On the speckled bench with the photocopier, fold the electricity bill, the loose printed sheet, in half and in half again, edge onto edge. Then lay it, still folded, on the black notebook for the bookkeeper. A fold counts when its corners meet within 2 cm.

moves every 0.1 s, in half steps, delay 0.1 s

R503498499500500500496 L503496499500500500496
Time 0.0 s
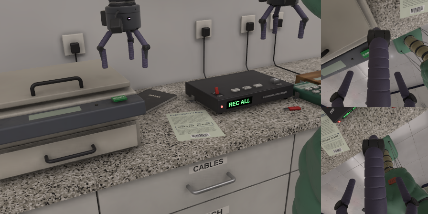C522 R582545478500600500592500539102e643445429 L475552447500600500592500539102e511452376

R497500501500496500500 L513496493502502501500
R487506504500490500491 L527494482505506503493
R469514509500478500500 L550496467512514506500
R452524516500468500486 L573498454518522509492
R438530520500460500500 L582510452518528513500
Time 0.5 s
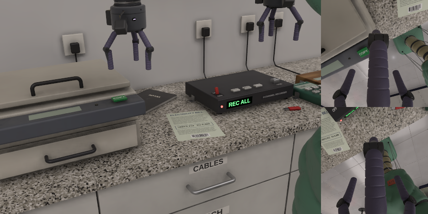C522 R578547480500600500588500548088e640447431 L481552443498600505594500534093e515448370

R432534524502454501495 L581522460513534518500
R429536525501452503500 L572538469509536522500
R428536527501452503495 L565548477508538524496
R427536526501452503500 L562552480505540525500
R427534524502452501495 L563552482505540525500
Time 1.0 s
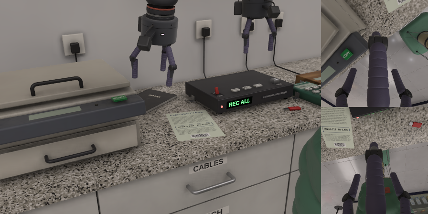C522 R563555485500600499568500574078e626455438 L495560436485598515599513510089e521444362

R427536524502452501500 L563552482505540525500
R427536524502452501495 L563552482507540526496
R429536525502454501500 L563552482507540526500
R427536524500454500495 L563552482507540526500
R427534524500454500500 L562552484506540528500
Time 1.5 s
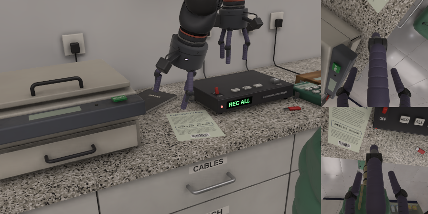C522 R548562491501600500539500592062e613465444 L507571433473593524594531483085e526447362

R427534524501452503495 L562552484506540528496
R429536525501452503500 L562552484504540527500
R429536525501452503495 L562552484505540525500
R429536525502452501500 L564550485507540526500
R429538525502454501500 L562552484507540526496
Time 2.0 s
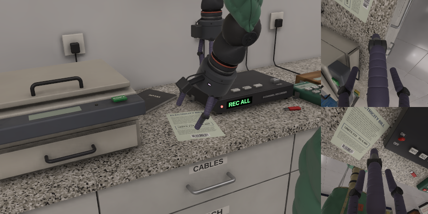C522 R533570496500600499507501600051e599479448 L519583430465586536578548461081e532456361

R440546521502460501500 L564552485507540526500
R453558517501468503500 L564552483507540526500
R470572510501480503500 L564552483507540526500e515554523
R487584504 L562550484507540526497e510556534
R496582500502496501500 L556544486504534522500e505550543
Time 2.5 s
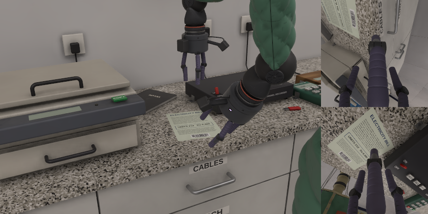C522 R523583499500600500486500599051e590495449 L531594427462577550554563444074e536467364

R503570499 L546536489504528518500e500542540
R503544499 L531522491503518513500e499530533
R504522500 Le496514521
hold
R503498499
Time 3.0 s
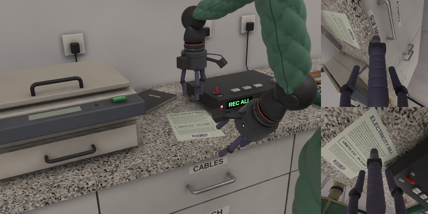C522 R523593499500600500485500599052e589500450 L537599425462573557541568439074e537473370

hold
L503498499
hold
hold
R504494497 L504496497
R506492496 L505494498
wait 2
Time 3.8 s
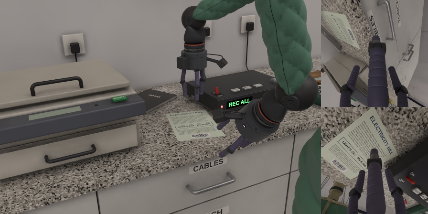C522 R523592499500600500485500599051e589499450 L537599425462573557541568439074e537473370

hold
hold
R504510497
R506528496
R510556494
R512574495
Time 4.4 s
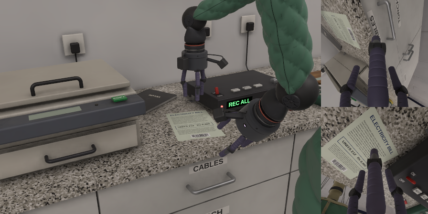C522 R523595499500600500485500599051e589501450 L537599425462573557541568439074e537473370

R510580494
R510574494
R507556495
R506540496500500500500
R503524499
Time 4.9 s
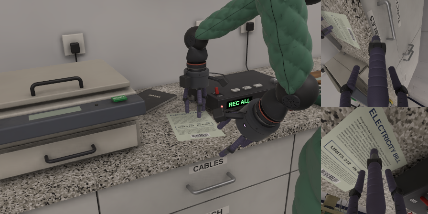C522 R525610498500600500485500599051e588510451 L537599425462573557541568439074e537472370

R503516499
hold
R504506497500500500497
hold
hold
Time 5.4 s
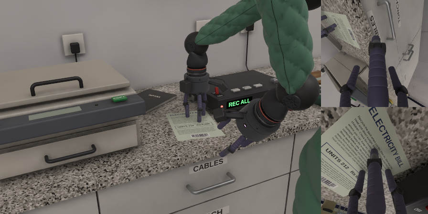C522 R525612498500600500485500599051e588511452 L537599425462573557541568439074e537473370

hold
hold
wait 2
R505504487500496500500 L503502499
R505504473500492500500 L504506497e494508517
R506504449498484499500 L504516497500502500500e487516525
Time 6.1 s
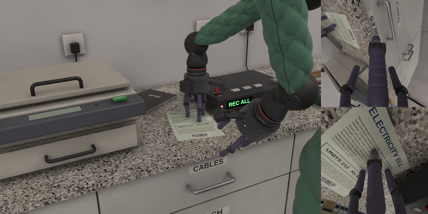C522 R525612498500600500484500599049e588510451 L537599425462573557541568439074e537473370

R507504429498478499500 L504522496e485524535
R507504411498472499500 L506528496e486530538
R508502401500470500500 L506528496e486532538
R508504396500468500500 L507530495e487534534
R509504394500468500500 L507530495500502500500e485532530
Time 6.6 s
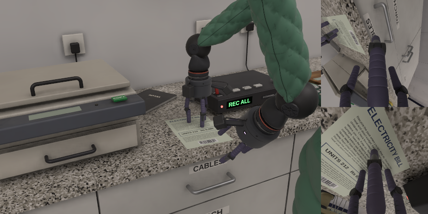C522 R525612484500600500469500595049e588500447 L538604425462573557541568439074e534478377

R508504399498468499500 L506524496e487528525
R508504405498470499500 L504518497e488526523
R507502423498476499500 Le491514518
R507504443498482499500
R506504465
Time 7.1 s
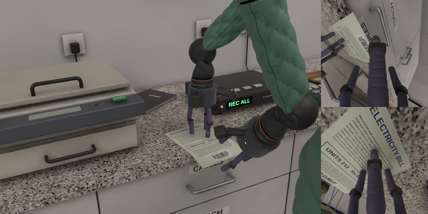C522 R525612466500600500450500587048e587493441 L538609424463573557540568439074e532482381

R506504479
hold
hold
hold
hold
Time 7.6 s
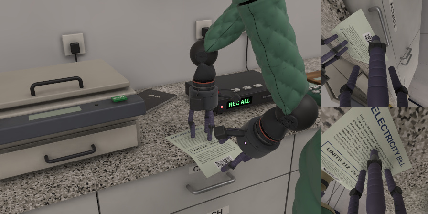C522 R526612464500600500448500585048e587493440 L538609424463573557540568439074e532482381

R503504499
R498504504500498500500
R492504512500496500500
R487504521500494500500
R483504525498494499500
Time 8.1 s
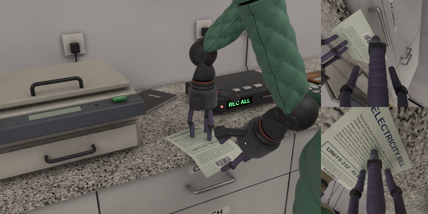C522 R525612465500600500447500585048e586494441 L538609424463573557540568439074e532482381

R482504527500494500500
R486504522
R489504517500496500500
hold
R500504504
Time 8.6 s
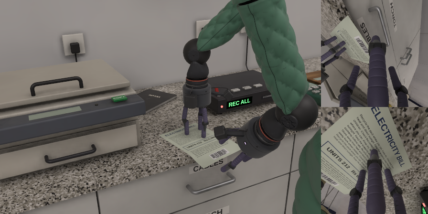C522 R521612469500600500444500583048e585498442 L538609424463573557540568439074e532482382

hold
hold
R503498499
R504492502499500502490 L502498501
R504484513499500506490 L499502506
R504478531499500515490 L495508513
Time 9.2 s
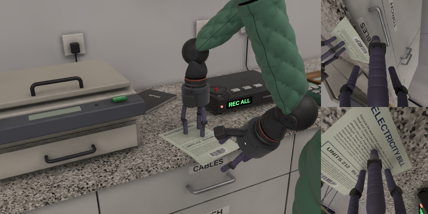C522 R521611471499600500444500583048e585497442 L538609425463573557540568439074e532482382

R505478556498502526500 L488518523
R502486575498502535500 L481528533500498500500
R504496576496502534467 L476530539
R502504562497500528461 L475530541
R503510538500500518500 L477524537
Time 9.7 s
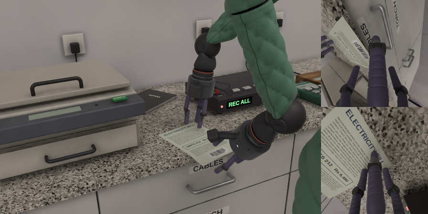C522 R521610483480598498445491583038e594496450 L534615431463573557541568439074e530488385

R502514514 L478518534
R503512504 L481512529
R501510498 L485506526
L486498522
L492490516500500500492
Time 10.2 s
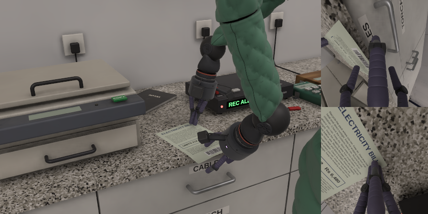C522 R521612486476597498446488583002e595498451 L530618438463573557541568439074e528491387

L496482507
R504504497 L502474501500500500480
L504470497
L504470497500500500480
L503476499
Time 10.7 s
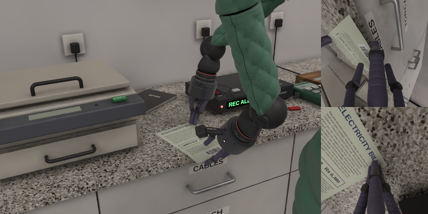C522 R521612486476597499446488583002e595498451 L529613438463573557541568439046e528487386

L503484499500500500478
L502488501
L501490498
hold
hold
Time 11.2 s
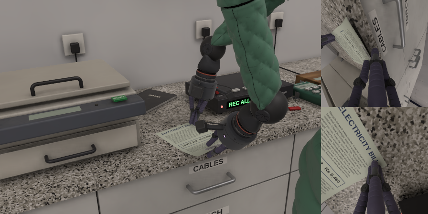C522 R521612486476597498446488583002e595498451 L529611438463573557541568439024e529484385

hold
L502496501502500501493
hold
hold
hold
hold
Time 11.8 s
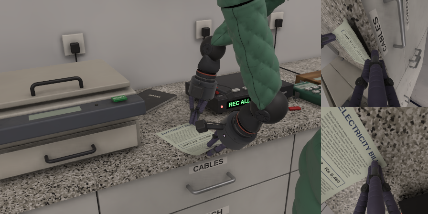C522 R521612486476597498446488583002e595498451 L529611438463573557541568439017e529485385

hold
L503496499499500502491
hold
L502496501500500500497
hold
hold
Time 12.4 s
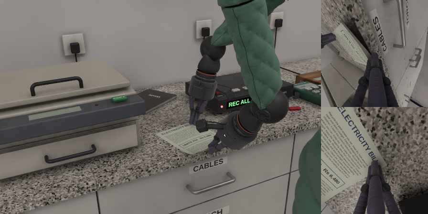C522 R521612486476597498446488583002e595498451 L529611439462573557540568439005e529484385

L501498498
L500490500493500496500
L499478502483500489500
L497464505472500484500
R504504496 L497458505466500478500
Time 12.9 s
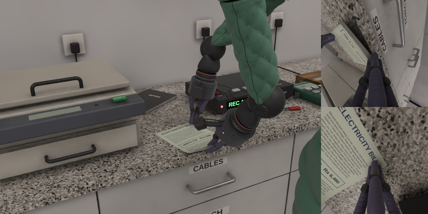C522 R521612486476597498446488583002e595498451 L529609439466578552543562435005e529479384

R505504494 L496456507463500477500
R507504490 L497456510463500475500
R509504487498500499500 L496458512465500476500
R513504484 L495462515467500477500
R513504484 L494466517467500477500
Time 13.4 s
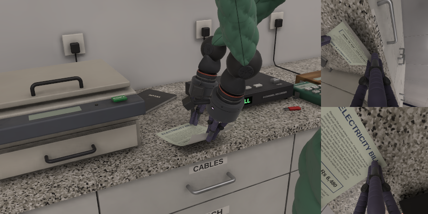C522 R522612485476597499446488583002e595497451 L527601441479593530551536422005e525465386

R513504484 L493472519469500478500
R510504485 L490476520471500478500
R510504485 L490478520470500480500
R511504483 L487480521470500480500
R511504483 L487482525468500479500
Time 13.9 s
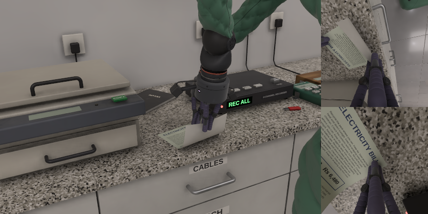C522 R523612483476597498446488583002e596496451 L524596445493599509555511417005e518460395

R511504483 L486484527467500477500
R511504483 L485486530465500476500
R513504484 L485490530465500476500
R513504482 L485494530465500476500
R513504484 L485500530465500476500
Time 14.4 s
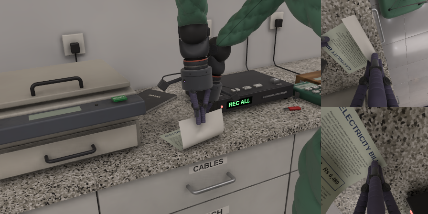C522 R524612481476597498446488583002e597494450 L521594451509598485555483418005e515467403

R513504482 L485504530466500474500
R512504481 L483508529465500476500
R512504481 L484512528463500475508
R511504483 L484514528465500476500
R510504485 L487518525469500478500
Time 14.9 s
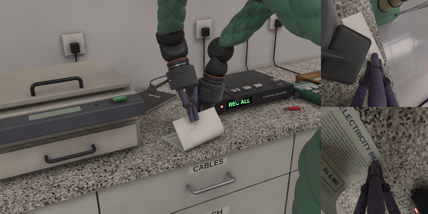C522 R526612479476597498446488583002e598492450 L517596457526589462549454426009e513484415

R509504487 L486520524477500484500
R508504488 L486526522485500490500
L486528522
R506504492 L490524515
L495514509
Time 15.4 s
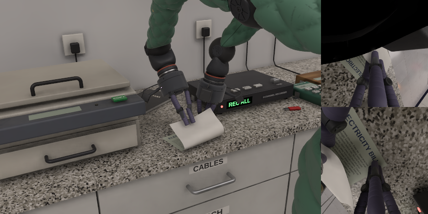C522 R526612478476597498446488583002e598492449 L514601462533581452545442432013e512500422

L498504504
hold
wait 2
R506500496
R509496500
R513490509
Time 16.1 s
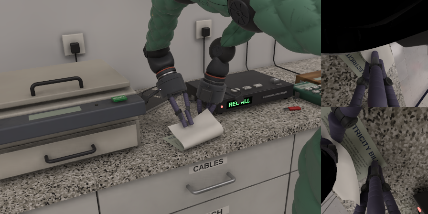C522 R526612477476597498446488583002e598492449 L513602463533581452545442432013e513502422

R520480519
R532470530501500498500
R545464531500500496510
R564464515498500486509
R580462489496500473521
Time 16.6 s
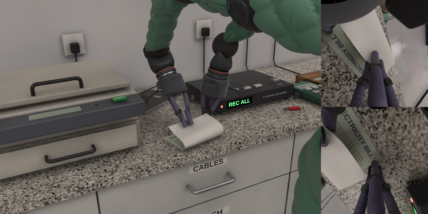C522 R532608482477597498446489583002e603488451 L513602463533581452545442432013e513502422

R588460459494500463500
R587460434494498459531
R566460414495498466500
R535462404497498474520
R490468401498500486500
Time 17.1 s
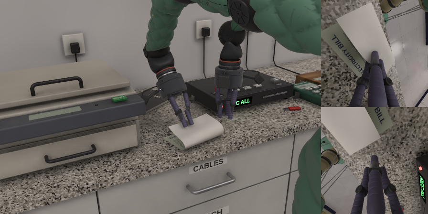C522 R547600472499600494444504583037e605478446 L513602463533581452545442432013e512502422

R450480403
R419490412
R407500422498500499503
R417512438
R436524454
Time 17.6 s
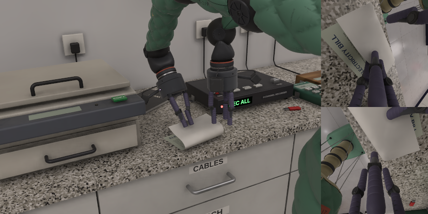C522 R535598455504600494445507583040e593479436 L513602463533582452545442432013e513502422

R463532472
R481534484
R495532493 L504502497
R500528496 L504508497
R503526499 L504512497
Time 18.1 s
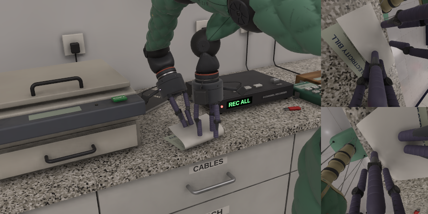C522 R528604450504600493445508583040e588485435 L513603463533582452545442432013e513502422

R503524499 L503514499
R503526499 L503514499
R503524499 L503514499
R503518499 L503510499
R503512499 L503506499500500500515
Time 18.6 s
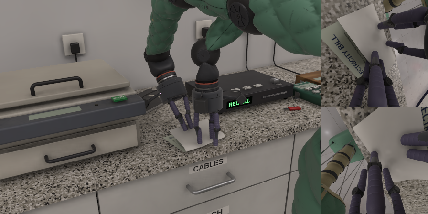C522 R528610450504600493445508583040e586488436 L513606463533581452545442432013e512505423

R503506499 L503500499
R503502499 L500494500500500500523
L497484505
L495476511500500500527
L492468516
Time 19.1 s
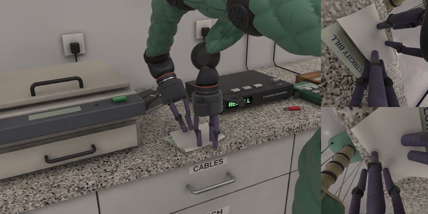C522 R528611450504600494445508583040e586489436 L513606463533581452545442432028e513505423

L488464519
R504492497 L489466517
R504484497500500500530 L494472512
R507484490
R513488484500500500540
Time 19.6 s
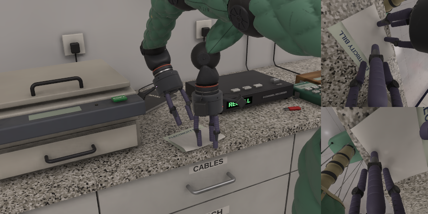C522 R528610450504600494445508583040e586488436 L510600467533581452545442432040e513505424

R518500478500500500540
R518510478500500500540
R514514480500500500540
R509514487500500500535
R505512494
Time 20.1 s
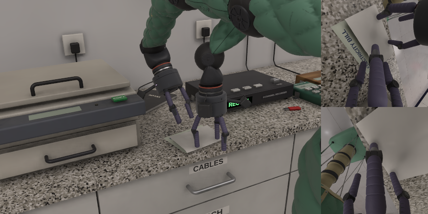C522 R530612446504600494445508583080e587487435 L510600467533581452545442432040e513505424

R504510497
R503510499
R503512499
hold
hold
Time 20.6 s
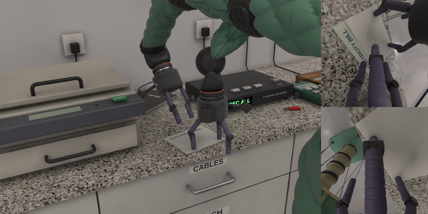C522 R530614446504600494445508583101e586489435 L510600467533581452545442432040e513505424

hold
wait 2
R503496499 L501502503500494500492
R502492501 L502506505498486499472
R497484505 L503516513496472498500
R492480512 L504524518495462497462
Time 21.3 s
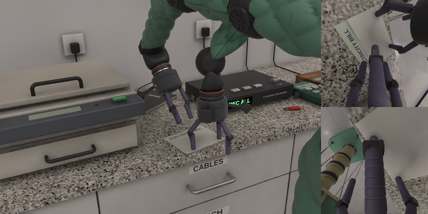C522 R530614446504600494445508583100e586489435 L510601468536581453549441436025e513508424

R482478522500502500500 L506528519496460496500
R476484530500504500500 L507530517497466496500
R472490533 L507530513499476497500
R475496532500504500500 L507530508
R480502526 L507526504
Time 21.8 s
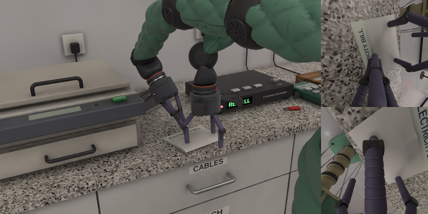C522 R525611452504600494446508584100e585491436 L511608472547579461560438449002e511516424

R488510519 L506520501
R492512512 L505512498
R497512505 L504508497
R502508501
R503506499
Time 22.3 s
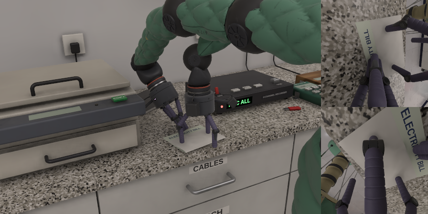C522 R523614454504600493447508584100e583494437 L511611472548579461560438449002e512519425

hold
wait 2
R502500501
R500500504
R498500508
R495500511
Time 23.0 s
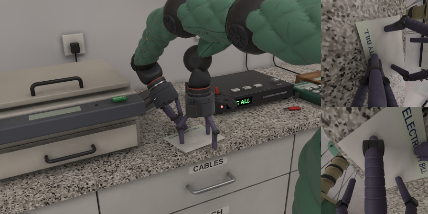C522 R523614455504600494447507584100e583495437 L511611472548579461560438449002e512520425

R495500511
R495500509
hold
hold
hold
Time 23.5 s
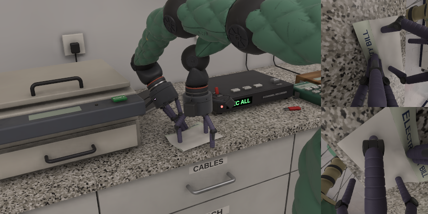C522 R522614457504600494447507585100e583496438 L511611472548579461560438449002e512520425

hold
R503496499
R504492497
R508486493
R513478484
R519476471 L504500497
R527476460 L504496497499500502510
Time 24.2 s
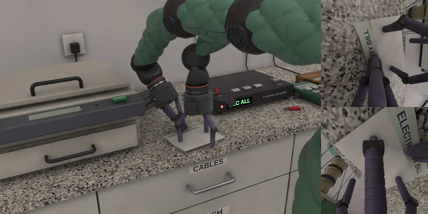C522 R523612455504600494447508585100e584493437 L511611472548579461560438449002e512520425

R530486455 L502490496499504502506
R530496455 L500482496501508503519
R526504462 L501476489502516501500
R522510471 L500474482504524502532
R516514481 L502474474503530504500
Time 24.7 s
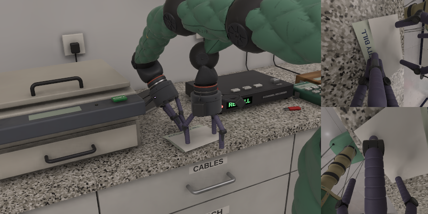C522 R528611447504600494447507585100e586488434 L511609471545579459558439446012e512517425

R510516489 L501476471504532504533
R505512494 L501476471503532504500
R504508497 L503480472503530504505
L505488478501522503500
L505496480502516501500
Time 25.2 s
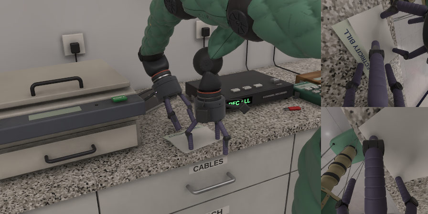C522 R529614445504600494447508584100e585489434 L511605466534581452546441433056e513507424

L505502487
L505504491
hold
hold
hold
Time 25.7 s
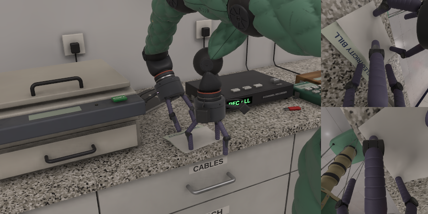C522 R529614445504600494447507585100e585489434 L511605464531581451543442431056e513506424

L504498497
L504500496
L506504492
L506506492
L507504490
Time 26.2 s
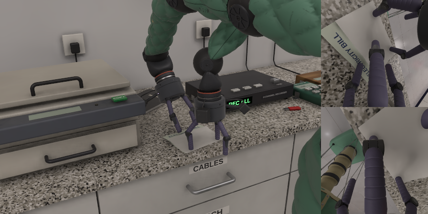C522 R529614445504600494447507584100e585489434 L512606463531581451543442431056e513506424

L510502489
L512500486
L513500482
L513500482
L513498484
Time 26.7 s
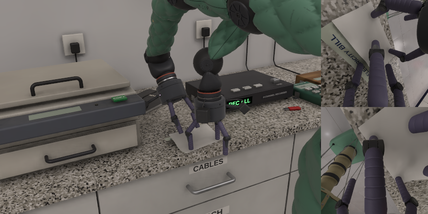C522 R529614445504600494447507584100e585489434 L513607462531582451543442431056e512504423

L512496486
L511492488
L507492490
L505492494
hold
